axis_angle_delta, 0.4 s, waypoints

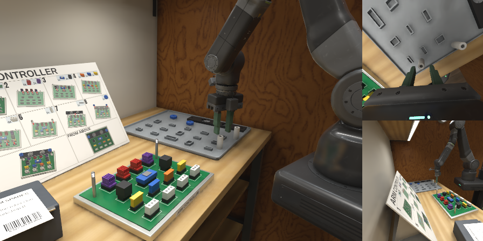R 436 6 74, 0 0 -100, -18 -98 0, 36. Base. Camera -105 638 375, 73 -61 -32, -63 -78 4

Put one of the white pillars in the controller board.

position: 0.1 0.4 -3.7; rotation: 0.21 0.97 -0.15 0.1
base: 0.0 0.0 0.0
